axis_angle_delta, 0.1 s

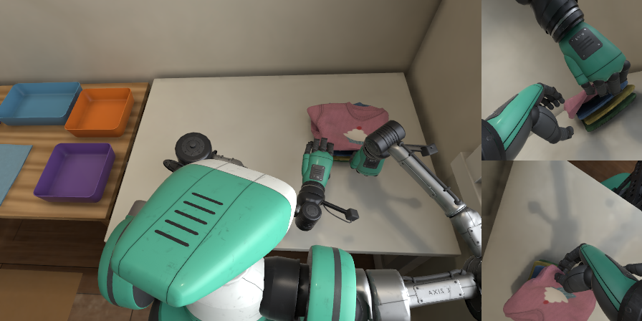R 539 -317 880, 81 -6 -58, -58 5 -81, 1, tips 18 42 123, 20 59 126, 4 57 125, -13 51 121, -28 53 109. L 506 -187 882, 74 -6 -67, -66 6 -75, 52, tips 15 -13 125, 21 -80 125, 4 -80 126, -12 -80 121, -27 -82 110. Base. Camera -10 -117 1642, 52 18 -84, 20 -98 -9

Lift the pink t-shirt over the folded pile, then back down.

right position: 0.0 0.0 0.0; gripper: 0.0; thumb: 0.2 2.4 -1.2; index: 0.0 -1.8 -0.7; middle: 0.1 -0.8 -0.4; ring: 0.0 0.0 0.0; little: 0.0 0.0 0.0
left position: 1.6 -0.4 -0.1; rotation: -0.52 -0.65 -0.56 0.2; gripper: 5.2; thumb: 0.0 0.0 0.0; index: 0.0 0.0 0.0; middle: 0.0 0.0 0.0; ring: 0.0 0.0 0.0; little: 0.0 0.0 0.0
base: 0.0 0.0 0.0
